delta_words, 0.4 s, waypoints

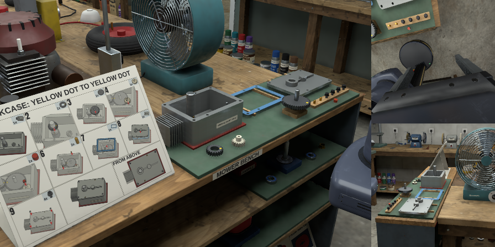R 669 409 1317, 0 100 0, 70 0 71, 110. Base. Camera 653, 0 48 88, 100 0 0

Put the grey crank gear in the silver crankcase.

R left 141 down 50 away 34 cw 4 B500500500
